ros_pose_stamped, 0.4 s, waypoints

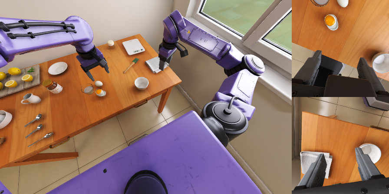R 444 -338 979, 4 -3 -100, -40 92 -5, 60. L 530 18 998, 6 5 -100, 23 -97 -3, 76. Camera 107 -31 1389, 42 -23 -88, -47 -88 0
right_pose: {position: {x: 0.4442, y: -0.3379, z: 0.9788}, orientation: {x: -0.205, y: 0.978, z: -0.021, w: 0.018}}
right_gripper: {position: 0.0598}
left_pose: {position: {x: 0.5304, y: 0.0183, z: 0.9985}, orientation: {x: -0.993, y: -0.115, z: -0.032, w: 0.020}}
left_gripper: {position: 0.0758}

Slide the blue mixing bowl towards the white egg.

right_pose: {position: {x: 0.4452, y: -0.2756, z: 0.9223}, orientation: {x: -0.463, y: 0.884, z: -0.044, w: 0.045}}
right_gripper: {position: 0.0398}
left_pose: {position: {x: 0.5951, y: 0.0378, z: 0.9288}, orientation: {x: -0.951, y: -0.293, z: -0.092, w: 0.047}}
left_gripper: {position: 0.0658}
